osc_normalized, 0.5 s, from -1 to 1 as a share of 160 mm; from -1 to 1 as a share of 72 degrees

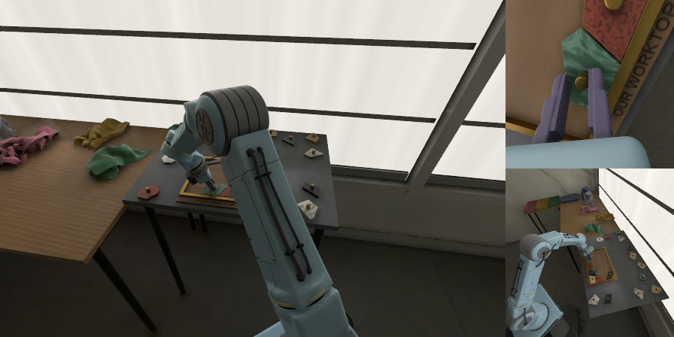R 597 -1 877, -4 -38 -93, -99 13 -1, 20. Base. Head -27 40. Camera 16 146 1445, 68 -35 -64, -45 -89 0

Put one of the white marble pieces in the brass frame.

[-0.015, -0.003, 0.115, 0.000, 0.000, 0.000, 0.41, 0.000, 0.000, 0.000, 0.000, 0.000]
